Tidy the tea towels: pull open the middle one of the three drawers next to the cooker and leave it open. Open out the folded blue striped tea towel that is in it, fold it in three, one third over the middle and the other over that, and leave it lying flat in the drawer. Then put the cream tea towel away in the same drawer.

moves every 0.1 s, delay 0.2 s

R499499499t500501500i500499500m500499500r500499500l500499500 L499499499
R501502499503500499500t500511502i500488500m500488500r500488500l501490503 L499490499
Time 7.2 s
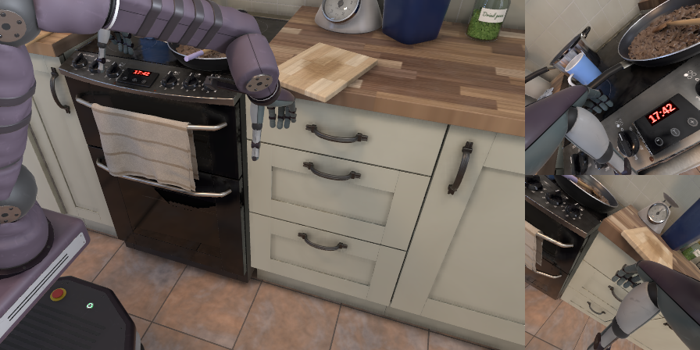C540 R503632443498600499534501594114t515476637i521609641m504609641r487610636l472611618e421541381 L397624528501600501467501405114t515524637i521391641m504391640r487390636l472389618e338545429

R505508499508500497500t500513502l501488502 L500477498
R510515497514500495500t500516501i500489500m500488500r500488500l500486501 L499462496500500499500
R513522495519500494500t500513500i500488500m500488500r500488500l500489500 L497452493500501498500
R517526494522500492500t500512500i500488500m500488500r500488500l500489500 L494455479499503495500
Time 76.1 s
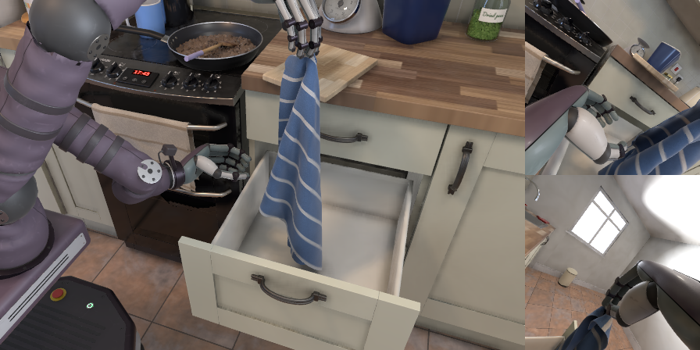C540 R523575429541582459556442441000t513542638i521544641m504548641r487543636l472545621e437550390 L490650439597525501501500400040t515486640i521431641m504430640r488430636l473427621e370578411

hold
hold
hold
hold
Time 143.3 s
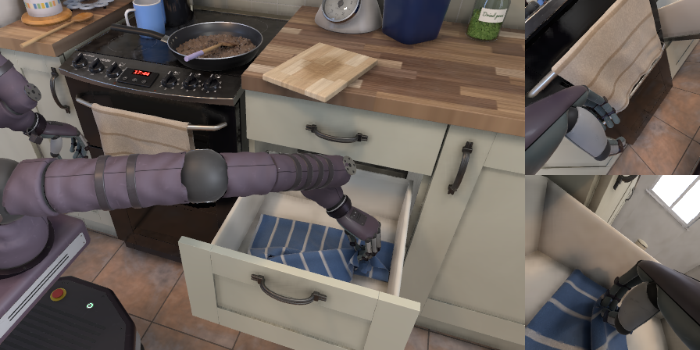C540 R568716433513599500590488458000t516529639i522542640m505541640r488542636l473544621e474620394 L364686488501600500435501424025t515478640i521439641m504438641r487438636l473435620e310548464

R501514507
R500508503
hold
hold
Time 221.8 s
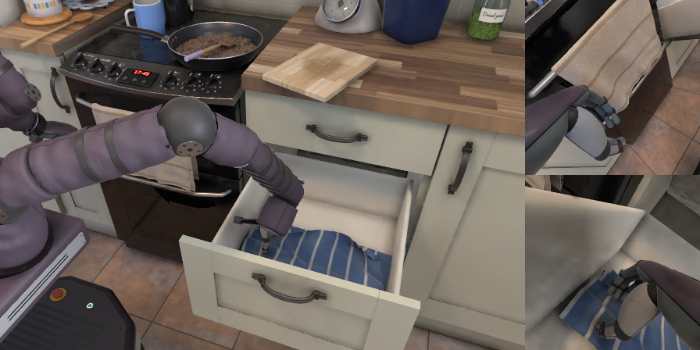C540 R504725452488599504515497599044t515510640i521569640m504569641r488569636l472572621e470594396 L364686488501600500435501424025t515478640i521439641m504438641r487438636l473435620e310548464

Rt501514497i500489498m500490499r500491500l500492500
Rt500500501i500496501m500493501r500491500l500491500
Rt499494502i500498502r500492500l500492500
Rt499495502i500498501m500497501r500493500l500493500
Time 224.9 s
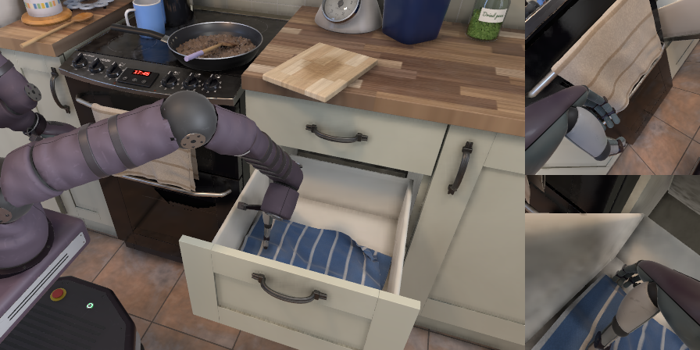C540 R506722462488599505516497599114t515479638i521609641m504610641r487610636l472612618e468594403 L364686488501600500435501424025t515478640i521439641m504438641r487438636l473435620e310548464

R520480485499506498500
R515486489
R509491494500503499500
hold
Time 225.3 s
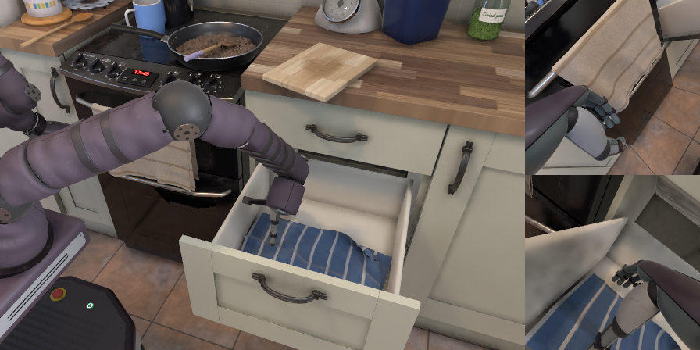C540 R512716458490599505521497598114t515476637i521609641m504610641r487610636l472612618e467590401 L364686488501600500435501424025t515478640i521439641m504438641r487438636l473435620e310548464

hold
hold
R499499500
R501499499t500505502i500494500m500494500r500494500l501495503
R510499493499503498500t500511502i500488500m500488500r500488500l501489503
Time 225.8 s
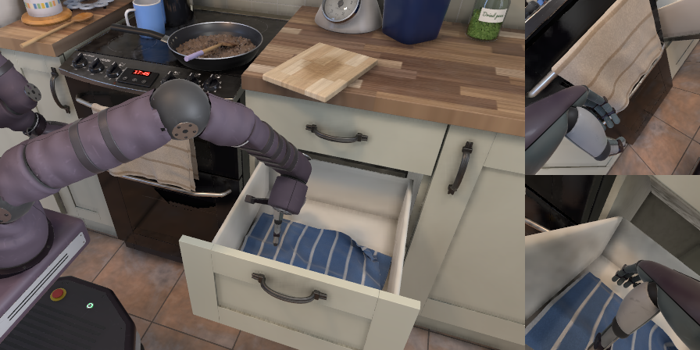C540 R514714457491599505523497597114t515476637i521609641m504610641r487610636l472612618e467589400 L364686488501600500435501424025t515478640i521439641m504438641r487438636l473435620e310548464

R521499486499507497500t500511502i500489500m500488500r500487500
R534498479498511496500t500512500i500489500m500488500r500488500l500488500
R542496474498513495500t500512500i500489500m500488500r500488500l500489499
R547496470498514495500t500511500i500489500m500488500r500488500l500490499
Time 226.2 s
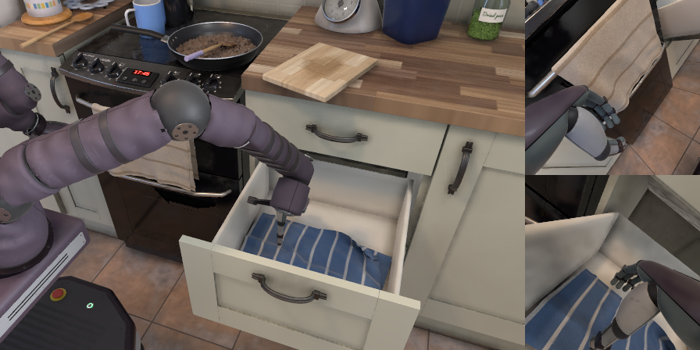C540 R518715455493600504526498596095t515487640i521597641m504597641r488597636l473600621e467589400 L364686488501600500435501424025t515478640i521439641m504438641r487438636l473435620e310548464

R548496468498515495500t500511500i500489500m500488500r500488500l500489500
R549496468498515495500t500512500i500488500m500488500r500488500l500487500
R550496468498515494500t500510500i500488500m500488500r500488500l500488500
R549496469498515494500t500507500i500489500m500494500r500494500l500495500
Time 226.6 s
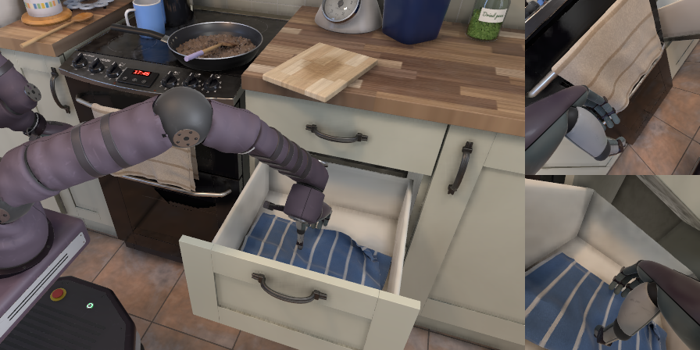C540 R535714445499600503542498591060t515505640i521580641m504579641r488579636l473581621e468592398 L364686488501600500435501424025t515478640i521439641m504438641r487438636l473435620e310548464

R547497471498515494500t500505500i500494500m500495500r500495500l500495500
R543500474498513495500t500505500i500496500m500496500r500497500
R539502478499510496500t500498499i500497499m500497499
R533508482499507497500t501509499i500491498m500495499r500499500
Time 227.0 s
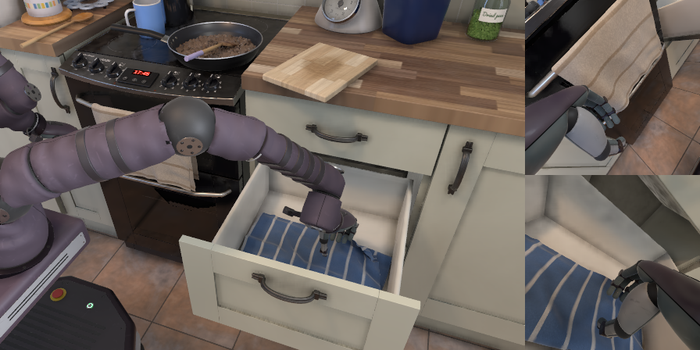C540 R549713436504600500555497584042t515513640i521570641m504571641r488571636l473574621e470595397 L364686488501600500435501424025t515478640i521439641m504438641r487438636l473435620e310548464

R527511486t500501500i500501500m499500500
R523515489i500503501m500501501
R519516491t500498500
R513517494
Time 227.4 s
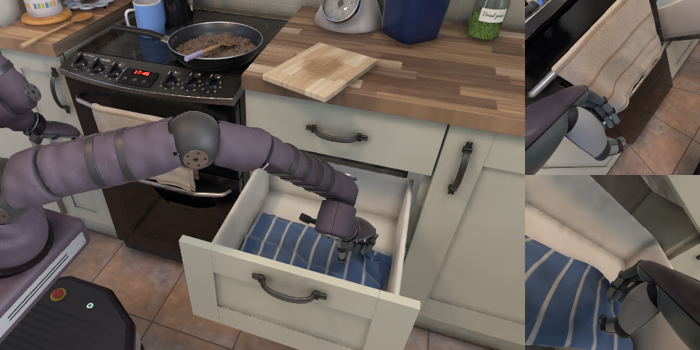C540 R559716431506600499561497579035t515517639i521566640m504567640r488569636l473572621e471603398 L364686488501600500435501424025t515478640i521439641m504438641r487438636l473435620e310548464

R507517496
R503515498
R501512499
R500510499
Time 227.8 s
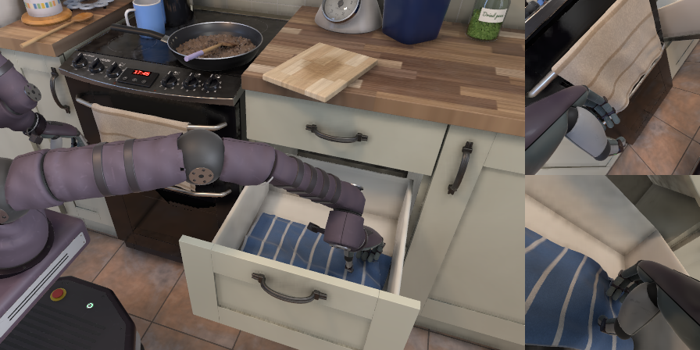C540 R564722429507600499561497579038t515516639i521568641m504568641r488569636l473572621e473613398 L364686488501600500435501424025t515478640i521439641m504438641r487438636l473435620e310548464

R499508499
hold
hold
hold
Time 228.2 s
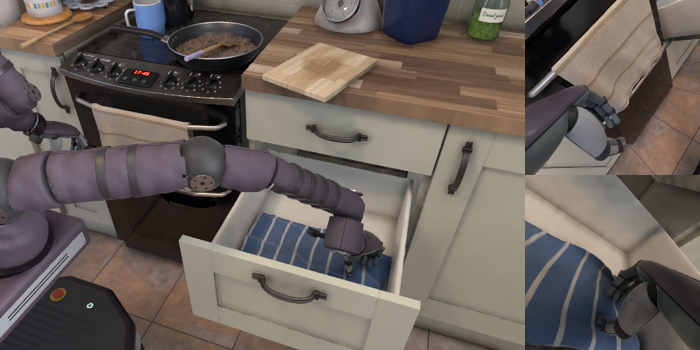C540 R564725429507600499561497579037t515516639i521568641m504568641r488569636l473572621e473616398 L364686488501600500435501424025t515478640i521439641m504438641r487438636l473435620e310548464

Rt500499501
R499501500t500494501i500505500m500504500r500504500l500504500
R504501505501500500500t500480500i500516500m500516500r500514500l500514500
R508501511502500501500t501469499i500527500m500522500r500523501l500527500
R511501516t501458495i500533500m500528501r500531500l499532498
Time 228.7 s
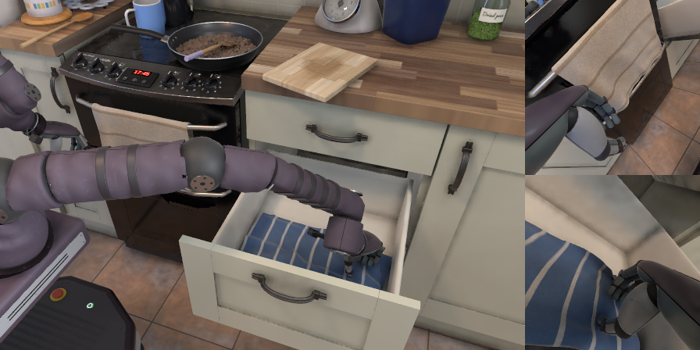C540 R564725429507600499561496579050t515511640i521575641m504575641r488575636l473578621e473617399 L364686488501600500435501424025t515478640i521439641m504438641r487438636l473435620e310548464

R511501517t502465492m500524500r500522499l499522497
R510500516t502479492i500512499m500516499r500515499
R509498513t501488493
R506498509t499502501
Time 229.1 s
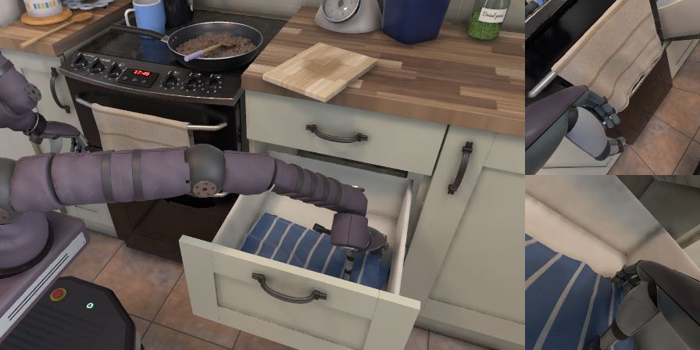C540 R567726433506600500561497579114t516471635i521607641m504605642r487605636l472610618e473622401 L364686488501600500435501424025t515478640i521439641m504438641r487438636l473435620e310548464

R504499506t498510506
Rt499510505m500501500
R501500501t499506503
Rt500504502
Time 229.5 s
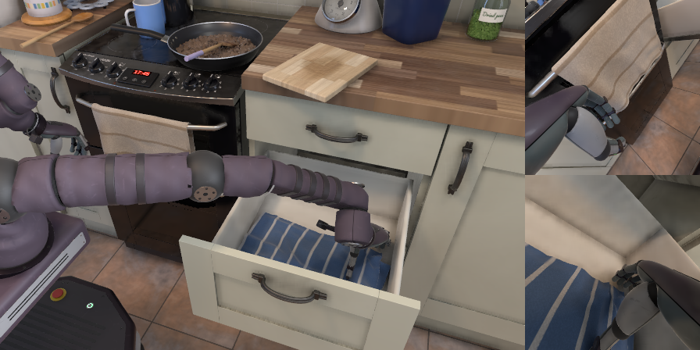C540 R570726436506600500561496579114t515472636i521610641m504609641r487610636l472611618e472628404 L364686488501600500435501424025t515478640i521439641m504438641r487438636l473435620e310548464

R499501500t500504502
hold
Rt500505502
hold
hold
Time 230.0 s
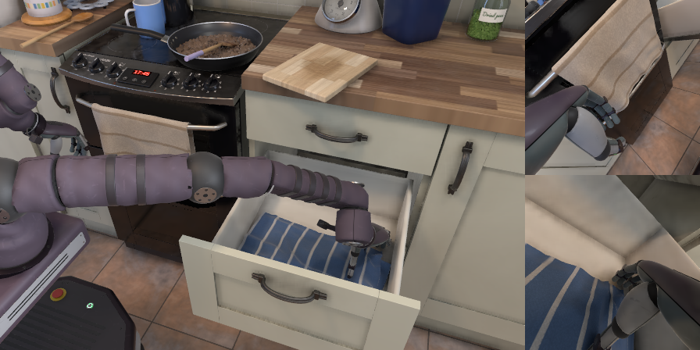C540 R570726436506600500561497579114t515474637i521610641m504610641r487610636l472611618e472629404 L364686488501600500435501424025t515478640i521439641m504438641r487438636l473435620e310548464

Rt500505502
R498495499
R496486499t500506502
R490477499501498500500
R480471500502495501500t500502501
R468468501502492502500t500497499
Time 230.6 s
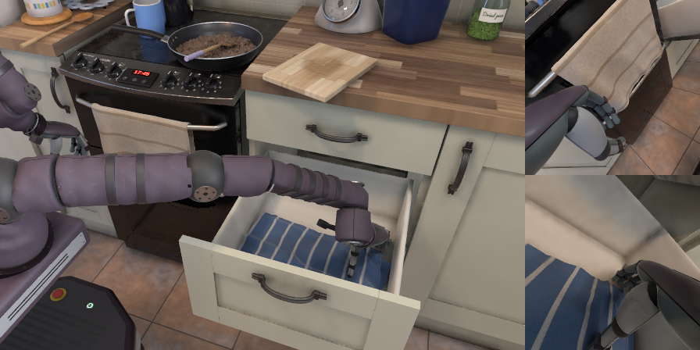C540 R569724436506600500561497579114t515479639i521610641m504610641r487610636l472611618e473624404 L364686488501600500435501424025t515478640i521439641m504438641r487438636l473435620e310548464

R457468502502489504500t500496499
R450471505502488504500
R446481507501489504500
R447492509501490503500
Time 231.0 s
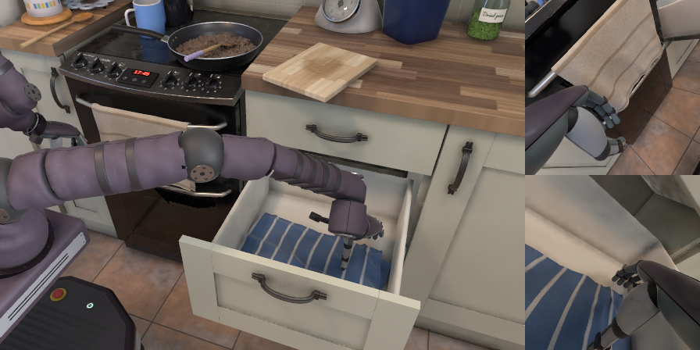C540 R560715437504600502554496584114t515476638i521610641m504610641r487610636l472611618e472606399 L364686488501600500435501424025t515478640i521439641m504438641r487438636l473435620e310548464

R451500510500492502500
R461503510500494501500
R475502507
hold
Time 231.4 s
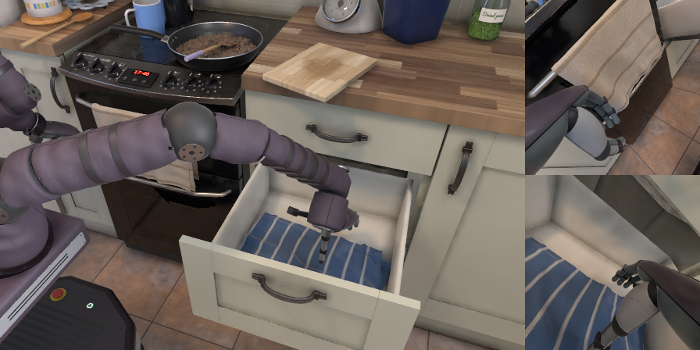C540 R546712439501600503546497589114t515476637i521610641m504610641r487610636l472611618e470596396 L364686488501600500435501424025t515478640i521439641m504438641r487438636l473435620e310548464

R494499501
hold
R498499500
hold
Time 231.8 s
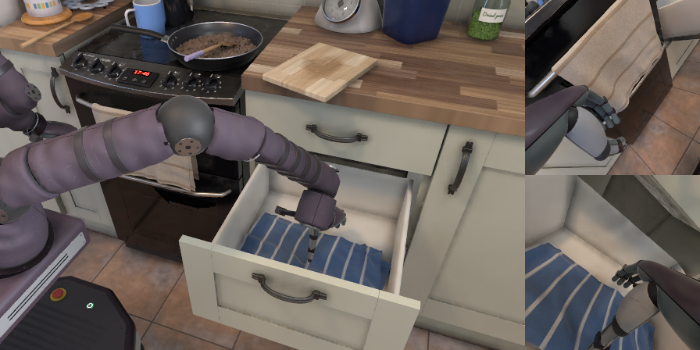C540 R540713441501600503544497590114t515476637i521610641m504610641r487610636l472611618e469594395 L364686488501600500435501424025t515478640i521439641m504438641r487438636l473435620e310548464

R500502499t500508502i500490500m500490500r500495500l501496502
R502509496
R503517494500501500500t500507502i500495500m500496500r500495500
R503522492m500501500r500494500l500495501
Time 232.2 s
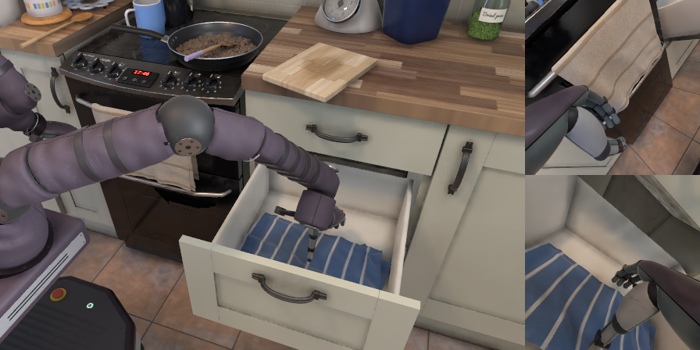C540 R539714441500600503544497590105t515481639i521601641m504601641r487606636l472608620e470594395 L364686488501600500435501424025t515478640i521439641m504438641r487438636l473435620e310548464

R503523492499502500500t500509503i500496501m500498500
R502520493t500501501i500499500m500499500
R502515494t500508503i500493501m500497500
R501512495t500519503i500488500m500494500
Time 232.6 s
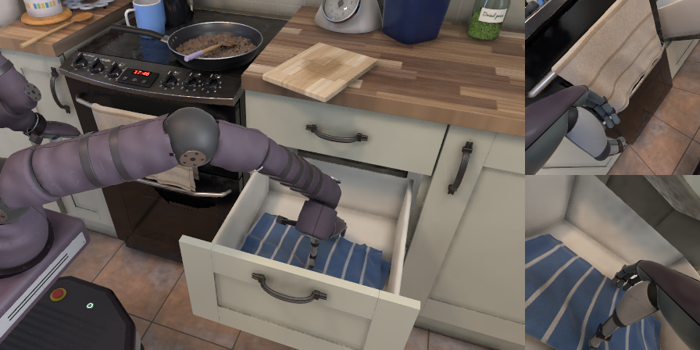C540 R541721439500600502545498589096t515489642i521598641m504600641r488600636l472602621e471600395 L364686488501600500435501424025t515478640i521439641m504438641r487438636l473435620e310548464

R500511497500500500500t500494498i500502500m500499500l500499500
R500511497t500487496i500507499m500502500l500498500
R500510500500499500500t500484495l500501500
R502508507500498500500t500492497
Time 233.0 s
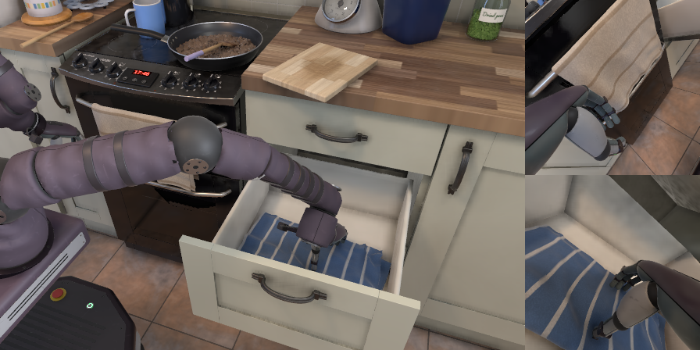C540 R541724438500600502545498589089t515493643i521595642m504597641r488600636l472602621e472603395 L364686488501600500435501424025t515478640i521439641m504438641r487438636l473435620e310548464

R504506514500497500500t500495498
R506505520501496500500
R506504523501495499500t499502500
R507503523501495499500t499504501
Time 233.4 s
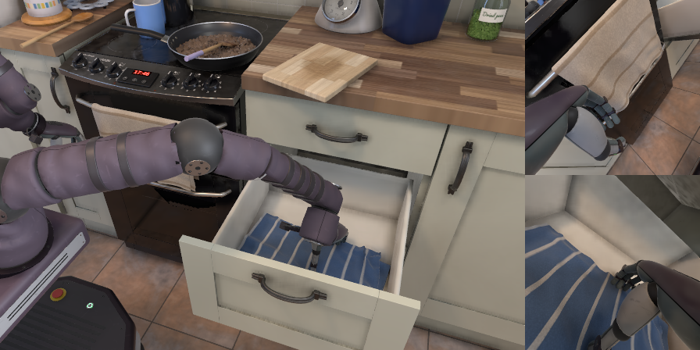C540 R543726441499600501543499590105t516478638i521599641m504598640r488600636l472603621e472606398 L364686488501600500435501424025t515478640i521439641m504438641r487438636l473435620e310548464

R506503523501494499500t499506501m500503500
R506503523501495500500t499507501
R505503521501495500500t500507501m500503500
Rt499505501
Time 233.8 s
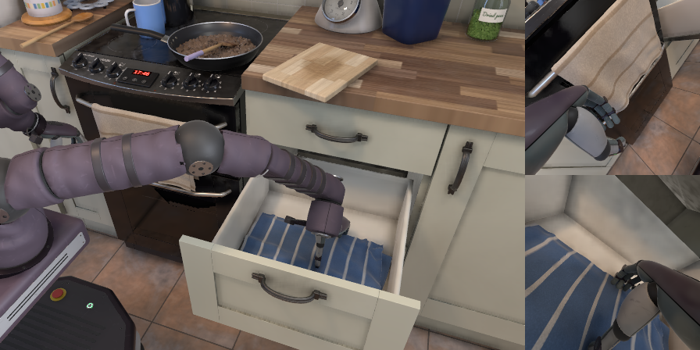C540 R545726447500600501538499593104t515480638i521599641m504599640r488600636l472603621e472611403 L364686488501600500435501424025t515478640i521439641m504438641r487438636l473435620e310548464

R501500508t500503501
R499493503m500501501
R501486500502501499500
R507480494502502499500
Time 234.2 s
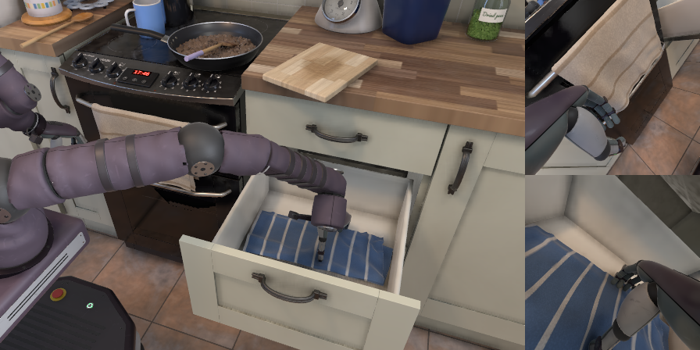C540 R546726451499600500536500593103t514482638i521599641m504601640r488600636l472603621e472613405 L364686488501600500435501424025t515478640i521439641m504438641r487438636l473435620e310548464

R515476487501505500500t500501501m500499500
R521477481500507500500
R525478479500508500500t501500501
R525480479500508500500
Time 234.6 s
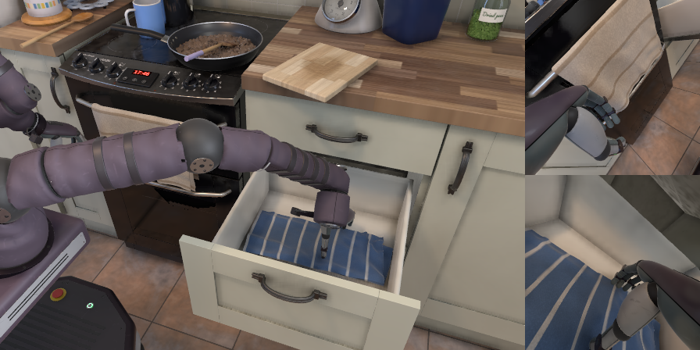C540 R549721449500600502538499592101t514484639i521599641m504601641r488600636l472603621e472610404 L364686488501600500435501424025t515478640i521439641m504438641r487438636l473435620e310548464

R521484483500506500500
R513489488499504500500
hold
R502497497500501500500
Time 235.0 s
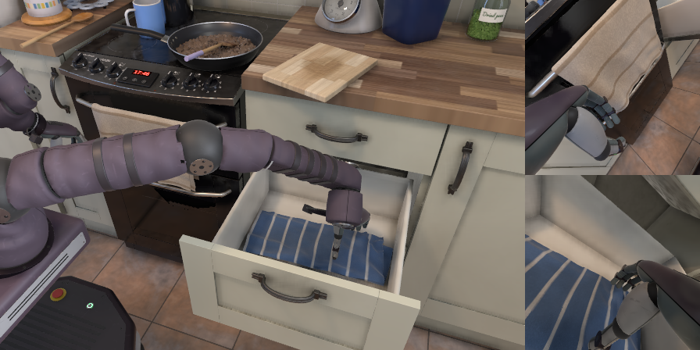C540 R556715443499600502545499589101t515484640i521599641m504600641r488600636l472603621e472610403 L364686488501600500435501424025t515478640i521439641m504438641r487438636l473435620e310548464

hold
hold
hold
R498500501500499500500t500509500i500491500m500491500r500490500l500491500
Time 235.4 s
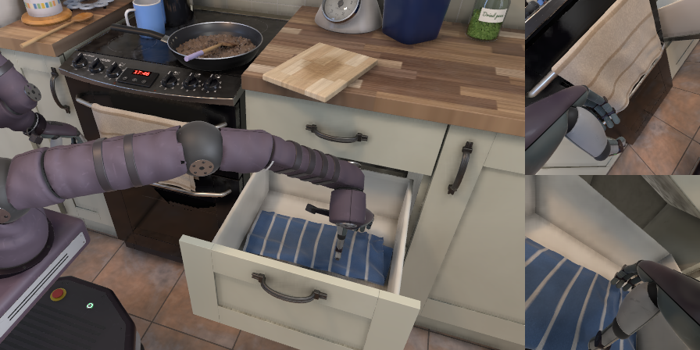C540 R558714442499600501547499588101t515484640i521599641m504600641r488600636l472603621e472611402 L364686488501600500435501424025t515478640i521439641m504438641r487438636l473435620e310548464

R496503501500498500500t500511500i500488500m500488500r500488500l500489500
R495505502500497500500t500510500i500488500m500488500r500488500l500490499
R494506502500497500500t500509500i500488500m500488500r500488500l500490499
R494507502500497500500t500510500i500488500m500488500r500488500l500489500
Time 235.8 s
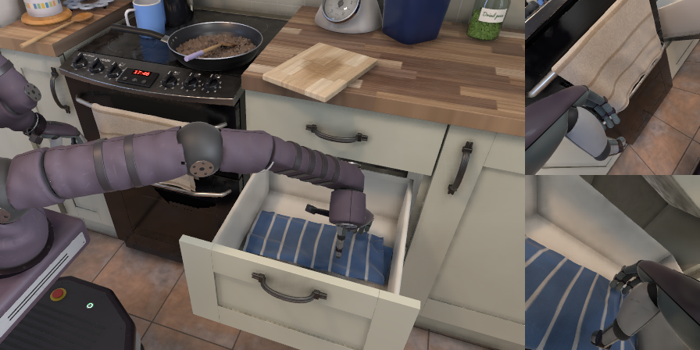C540 R557715442499600501546499589081t515494640i521589641m504590641r488590636l473593621e472611403 L364686488501600500435501424025t515478640i521439641m504438641r487438636l473435620e310548464

R494507502500497500500t500512500i500488500m500488500r500488500l500488500
R494507502500497499500t500509500i500488500m500487500r500488500l500488500
R494506501500497499500t500507500i500488500m500487500r500488500l500488500
R495504501t500506500i500489500m500488500r500489500l500488500
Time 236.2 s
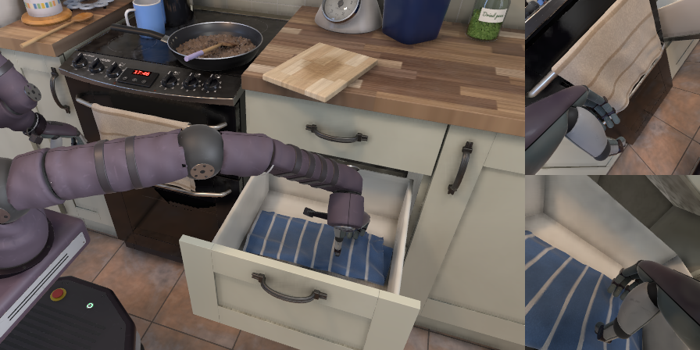C540 R556718443499600501543499590052t515507640i521573641m504574641r488574636l473578621e472612403 L364686488501600500435501424025t515478640i521439641m504438641r487438636l473435620e310548464

Rt500506500i500495500m500494500r500495500l500495500
Rt500507500i500497500m500497500r500497500l500496500
Rt500509500
Rt500507499i500495499m500497499
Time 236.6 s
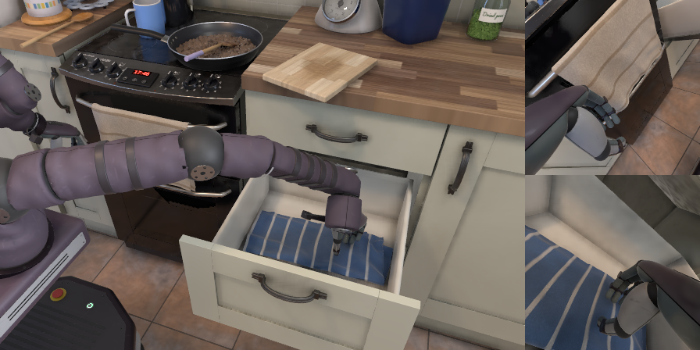C540 R554719443500600501541499591030t515516640i521562641m504561641r488562636l473566621e472613402 L364686488501600500435501424025t515478640i521439641m504438641r487438636l473435620e310548464

R499499500i500499500m500500499
R499504500i500501500
R498509501m500501500
R498513501
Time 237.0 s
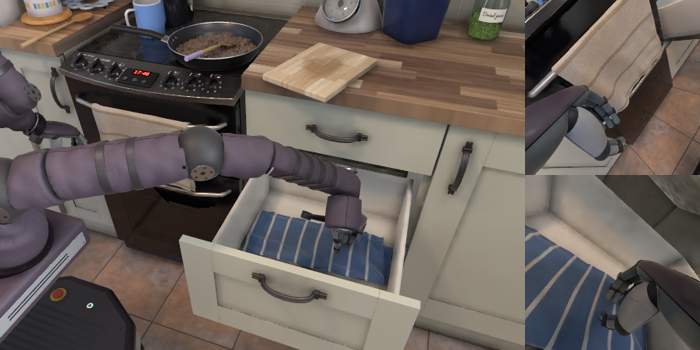C540 R554720444500600501541499591021t516523639i521559640m504560640r488561636l473564621e472613402 L364686488501600500435501424025t515478640i521439641m504438641r487438636l473435620e310548464

R498514501
R498512501
R499509501
R499505500
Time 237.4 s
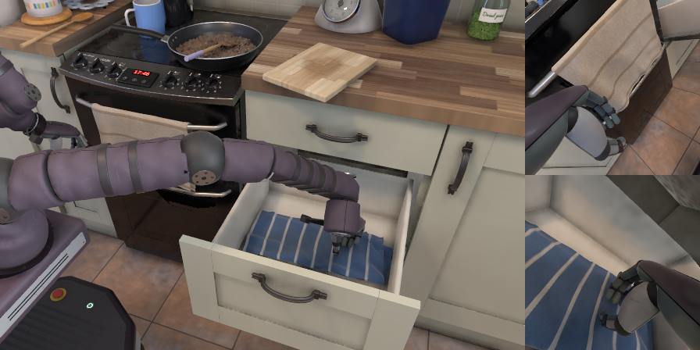C540 R554724444500600501541499591022t515523639i521560641m504560640r488561636l473564621e473616403 L364686488501600500435501424025t515478640i521439641m504438641r487438636l473435620e310548464

hold
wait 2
Rt499504500i500495500m500495500r500495500l500495500
hold
Ri500495500m500495500r500495500l500495500
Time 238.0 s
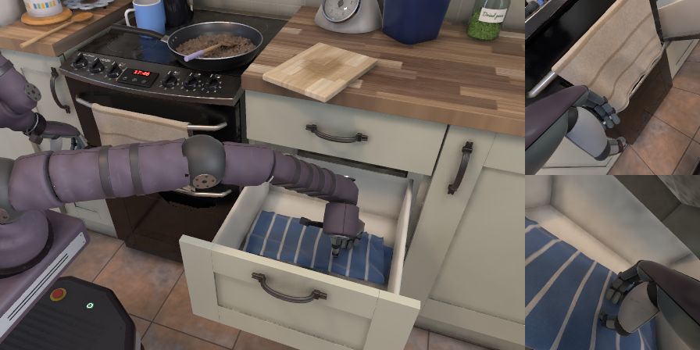C540 R554726444500600501541499591022t515523639i521560641m504560640r488561636l473564621e473618403 L364686488501600500435501424025t515478640i521439641m504438641r487438636l473435620e310548464

Rt500503500i500495500m500495500r500495500l500495500
Rt500503500i500495500m500495500r500495500l500495500
Rt500504500i500495500m500495500r500495500l500495500
Rt500504500i500495500m500495500r500495500l500495500
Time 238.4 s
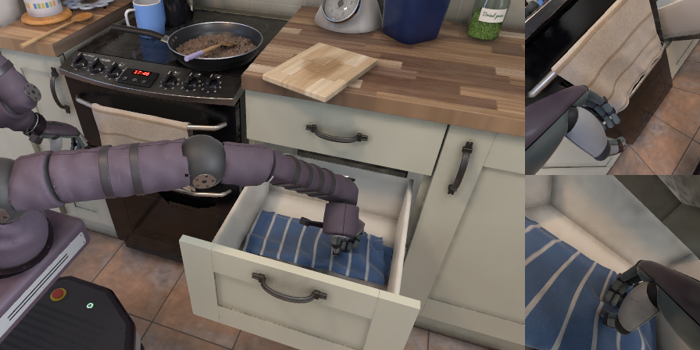C540 R554726444500600501541499591011t515527639i521553641m504553640r487553636l473556621e473618403 L364686488501600500435501424025t515478640i521439641m504438641r487438636l473435620e310548464

Rt500504500i500494500m500495500r500495500l500495500
Rt500505500i500494500m500495500r500495500l500495500
Rt500506500i500493499m500494499r500495500l500495500
Rt501506500i500494499m500495499l500496500
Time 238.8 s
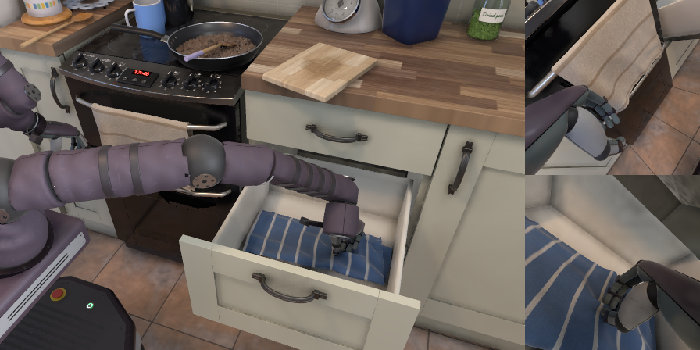C540 R554725444500600501541499591003t515530640i521548641m504547641r487547636l472550621e473618403 L364686488501600500435501424025t515478640i521439641m504438641r487438636l473435620e310548464

Rt501508498i499495498m500497499
Rt503521493i498488494m500494496
Rt504533486i496482490m501490494
Rt505536484i496480489m501489494
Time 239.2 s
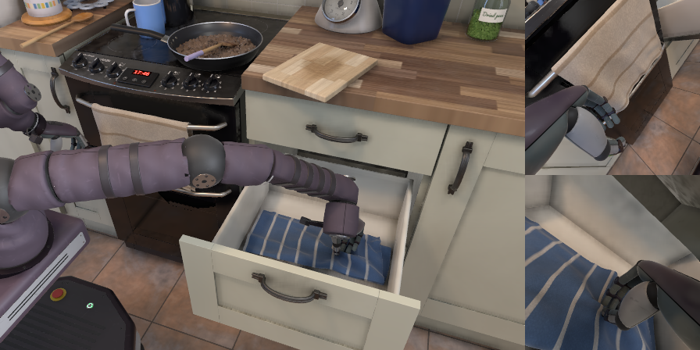C540 R554725444500600501541499591000t514531640i522545642m504545641r487543636l472545621e473618403 L364686488501600500435501424025t515478640i521439641m504438641r487438636l473435620e310548464

R499496499
R498489497t504533485i494481490
R497483494
R495480489t505533485i496480489
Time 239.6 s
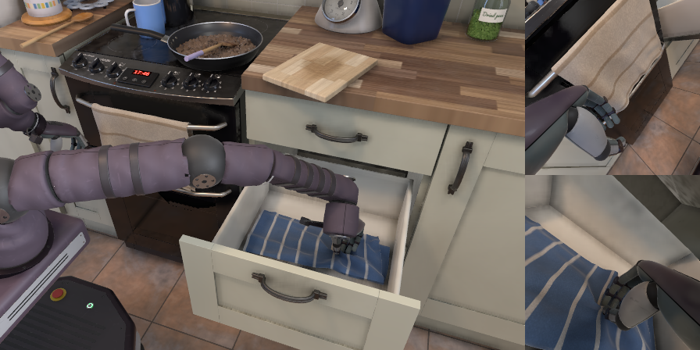C540 R554725444500600501541499591000t513534639i522544641m504545641r487543636l472545621e473617403 L364686488501600500435501424025t515478640i521439641m504438641r487438636l473435620e310548464

R493481485
R492486481m501488494
R493490482
R494493488
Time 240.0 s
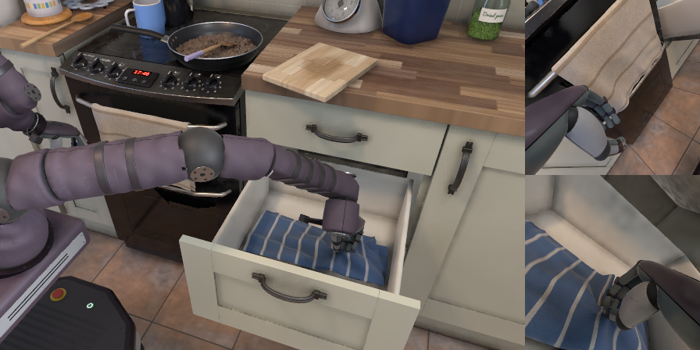C540 R553720441500600501541499591000t513535639i521544641m503545641r487543636l472545621e473610399 L364686488501600500435501424025t515478640i521439641m504438641r487438636l473435620e310548464

Rt506533486
hold
hold
hold
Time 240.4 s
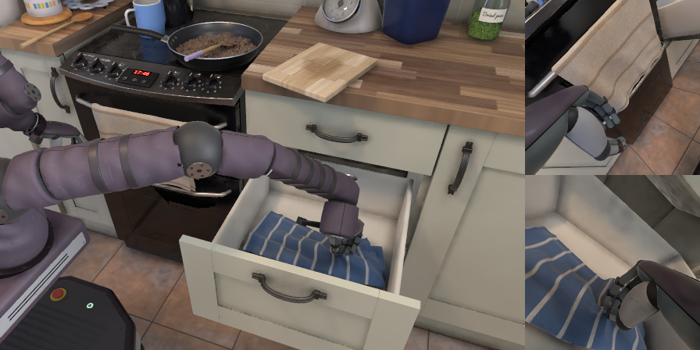C540 R551718437500600501541499591000t513535639i521545642m501544641r487543636l472545621e472607397 L364686488501600500435501424025t515478640i521439641m504438641r487438636l473435620e310548464

Rt506534485
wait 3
R502503508
R505507516
R506511521501499500500
R506511522
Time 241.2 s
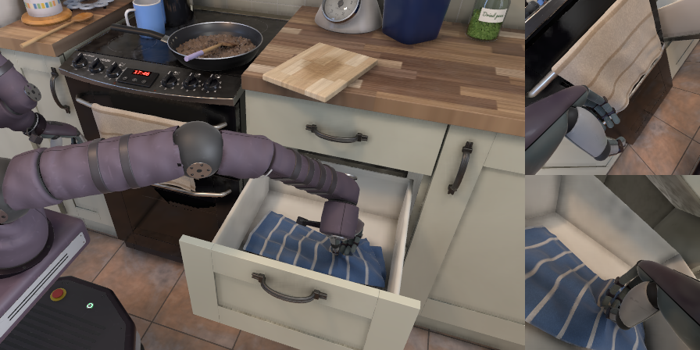C540 R552719439500600501541499591000t512535639i521545642m501544642r487543636l472545621e473609399 L364686488501600500435501424025t515478640i521439641m504438641r487438636l473435620e310548464

R505510519501498500500
R504509515502498500500
R503508509
R501507505
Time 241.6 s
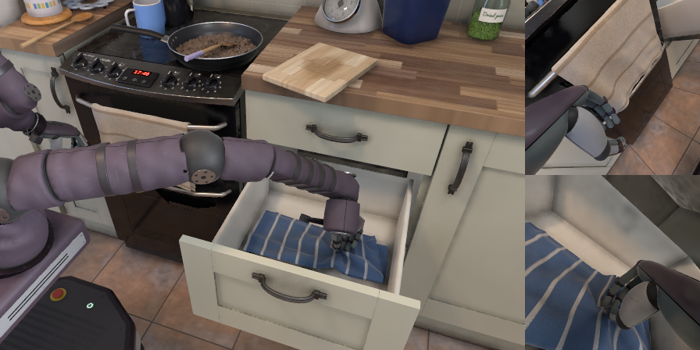C540 R554723445499600502539498592000t512535639i521545642m501544642r487543636l472545621e473616403 L364686488501600500435501424025t515478640i521439641m504438641r487438636l473435620e310548464

hold
hold
hold
R499500500
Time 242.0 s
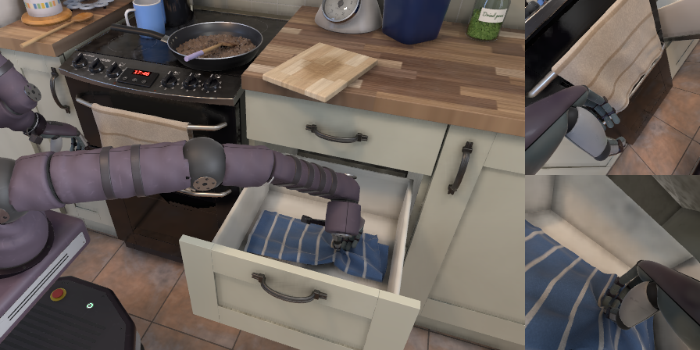C540 R554725447499600503538497592000t513536639i521545642m501544642r487543636l472545621e473619403 L364686488501600500435501424025t515478640i521439641m504438641r487438636l473435620e310548464

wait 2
R500500503t505527488i497485491m503493495r499504501l499504501
R502501508t503502499i500507499m502511500r498518502l499520503
R503500512t502470502i502534501m501528500r497538502l498533502
R503500512t504464501i502535500m501540500r499534500l500536499
R503499510t502461499i500530498m501531498r502518498l502523497
